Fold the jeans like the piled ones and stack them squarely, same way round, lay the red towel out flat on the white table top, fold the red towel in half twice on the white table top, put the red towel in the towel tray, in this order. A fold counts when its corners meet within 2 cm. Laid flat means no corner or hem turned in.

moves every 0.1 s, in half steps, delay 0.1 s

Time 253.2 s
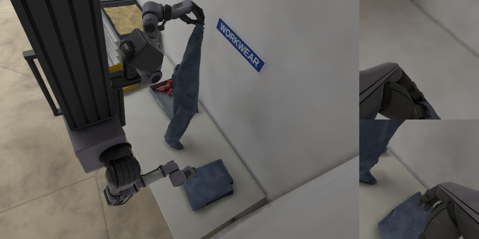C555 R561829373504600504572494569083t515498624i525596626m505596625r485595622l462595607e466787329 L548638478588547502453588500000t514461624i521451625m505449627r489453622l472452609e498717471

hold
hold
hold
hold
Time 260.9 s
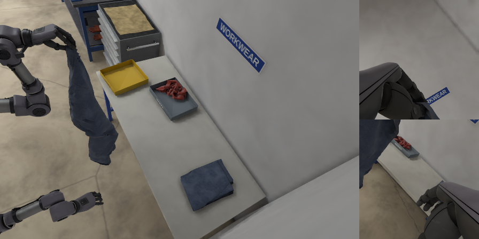C555 R430829329504600504573495569083t515498624i525596626m505596625r485595622l462595607e335787285 L416665441573566518440575472000t513461624i521451625m505449626r489453622l472452609e371729412

L501542510493482512500
L503544511492482514500
L504546509490484513500
L503546511491484511500
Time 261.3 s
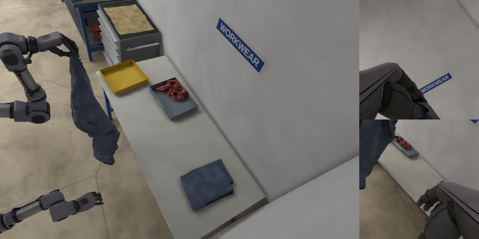C555 R430829329504600504573495569083t515498624i525596626m505596625r485595622l462595607e335787285 L416675443565573522437567461000t513461624i521451625m505449626r489453622l472452609e372733405

L501544510493484512500
L500544512493482512500
L500544512493482512500
L500544512493484512500
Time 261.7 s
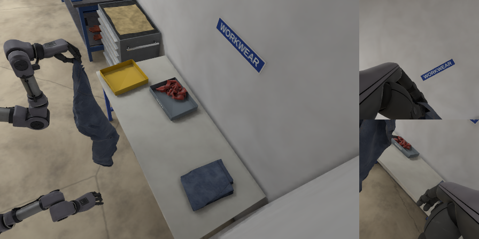C555 R430829329504600504573495569083t515498624i525596626m505596625r485595622l462595607e335787285 L416685445556579525438560450000t513461624i521451625m505449626r489453622l472452609e372737399

L503544511493484512500
L503544511491484511500
L503544511491484511500
L503542511493484512500
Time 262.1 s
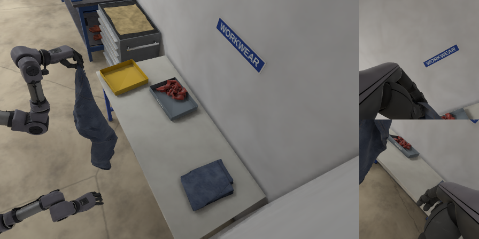C555 R430829329504600504573495569083t515498624i525596626m505596625r485595622l462595607e335787285 L416696448546585526439551439000t513461624i521451625m505449626r489453622l472452609e371741394

L503542511493482512500
L502544513493482512500
L502546513491484511500
L504546514491484511500
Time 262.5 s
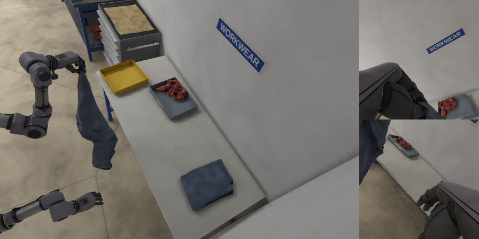C555 R430829329504600504573494569083t515498624i525596626m505596625r485595622l462595607e335787285 L417706450535590526443543429000t513461624i521451625m505449626r489453622l472452609e370744391

L502544513493484512500
L503544511493484512500
L503544511491484511500
L503544511491482511500
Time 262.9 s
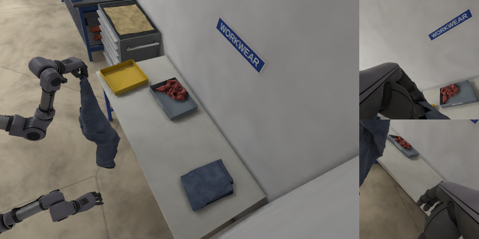C555 R430829329504600504573494569083t515498624i525596626m505596625r485595622l462595607e335787285 L417716453524594524449534421000t513460624i521451625m505449626r489453622l472452609e368748390

L502544513493482512500
L503544511493484512500
L502544513493484512500
L500542512492484509500
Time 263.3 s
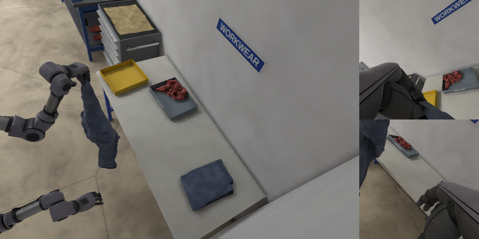C555 R430829329504600504572494569083t515498624i525596626m505596625r485595622l462595607e335787285 L417727455513597521456525414000t513460624i521451625m505449626r489453622l472452609e367750390

L501524507494490506500
L501506503
hold
hold
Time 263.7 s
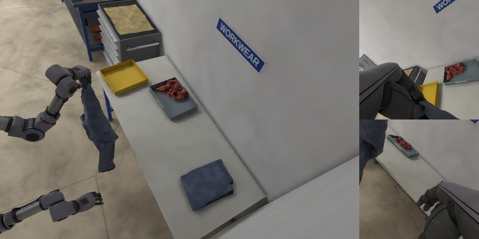C555 R430829329504600504572494569083t515498624i525596626m505596625r485595622l462595607e335787285 L417732456509598519461521410000t513460624i521450625m505449627r489453622l472452609e366752391

hold
hold
hold
E503505
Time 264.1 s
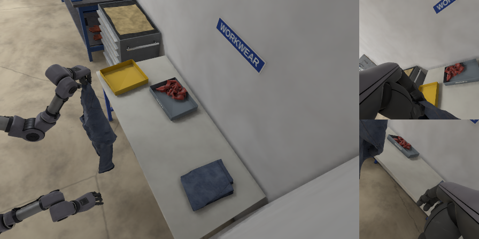C555 R430829329504600504572494569083t515498624i525596626m505596625r485595622l462595607e335787285 L417732456509598519461521411000t513460624i521450625m505449627r489453622l472452609e366752391

E516524
E534550
E545567
E543563
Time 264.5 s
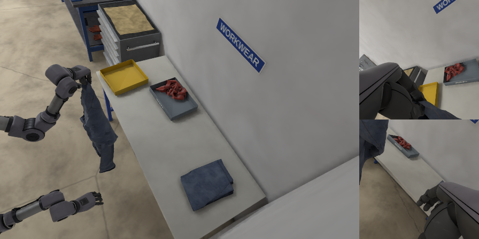C555 R430829329504600504572494569083t515498624i525596626m505596625r485595622l462595607e335787285 L417732456509598519461521411000t513460624i521450625m505449627r489453622l472452609e366752391

hold
hold
hold
hold
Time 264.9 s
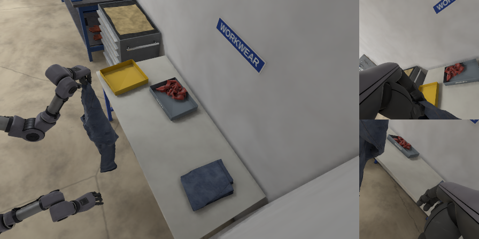C555 R430829329504600504572494569083t515498624i525596626m505596625r485595622l462595607e335787285 L417732456509598519461521411000t513460624i521450625m505449627r489453622l472452609e366752391

hold
hold
hold
hold
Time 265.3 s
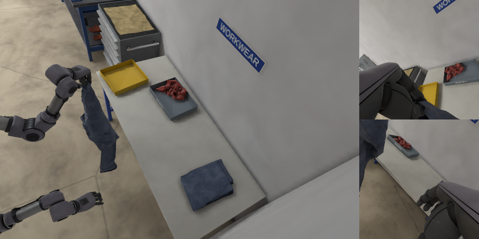C555 R430829329504600504572494569083t515498624i525596626m505596625r485595622l462595607e335787285 L417732456509598519461521411000t513460624i521450625m505449627r489453622l472452609e366752391

hold
L507466492504510498500
L512436484510520495500
L514418481512524492500
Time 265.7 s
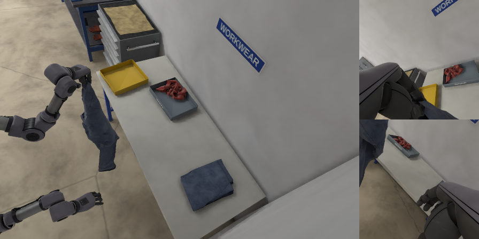C555 R430829329504600504573494569083t515498624i525596626m505596625r485595622l462595607e335787285 L418726455512597522455524414000t513460624i521450625m505449626r489453622l472452609e367749390

L513422479511524491500
L513420479512524489500
L511422481512524489500
L511420481511524491500
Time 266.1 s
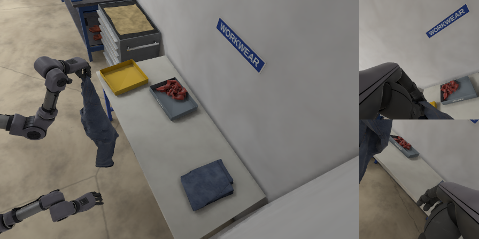C555 R430829329504600504572494569083t515498624i525596626m505596625r485595622l462595607e335787285 L421712451521594526444534424000t512460624i521451625m505449626r489453622l472452609e370744389

L513424482511524491500
L513424482511524491500
L511426481511526491500
L511424481512526489500
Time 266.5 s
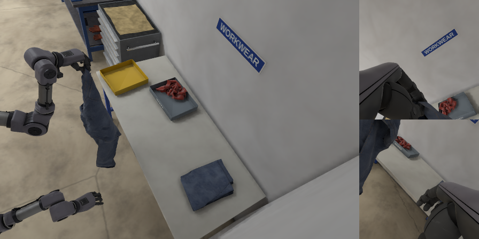C555 R430829329504600504573494569083t515498624i525596626m505596625r485595622l462595607e335787285 L424697447532590529435543438000t512460624i521451625m505449626r489453622l472452609e374737391

L511422481512524489500
L510424482512522489500
L509424484510520488500
L506424487507518485500
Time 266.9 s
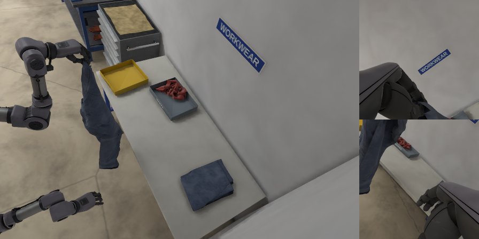C555 R430829329504600504572494569083t515498624i525596626m505596625r485595622l462595607e335787285 L427681443543585530429553454000t512460624i521451625m505449626r489453622l472452609e377728393

L505422488506516484500
L504424490506514484500
L503422487506514484500
L505422485507514485500
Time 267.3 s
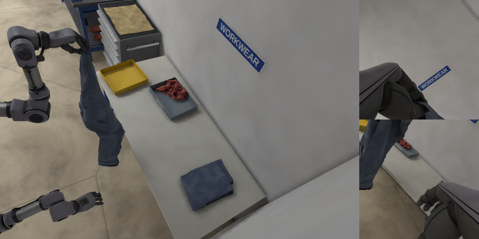C555 R430829329504600504572494569083t515498624i525596626m505596625r485595622l462595607e335787285 L428665441555578528430562464000t512460624i521451625m505449626r489453622l472452609e378720398

L505420485509516484500
L505422488507516482500
L504420490507516482500
L503422487506514484500
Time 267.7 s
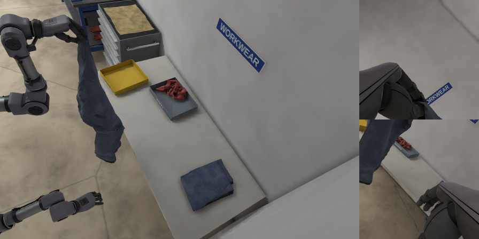C555 R430829329504600504572494569083t515498624i525596626m505596625r485595622l462595607e335787285 L430649438567570525434571475000t512460624i521451625m505449626r489453622l472452609e379711402

L503424487506514484500
L505424488507514482500
L505428491507514482500
L502450494
